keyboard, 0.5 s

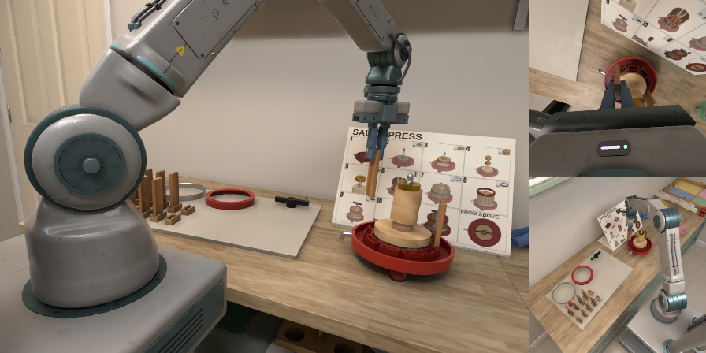R 261 119 719, 0 100 0, 99 0 12, 9. Base. Camera 344, 1 24 97, 100 -4 0

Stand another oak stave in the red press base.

> d91 f34 s50 q6 x9
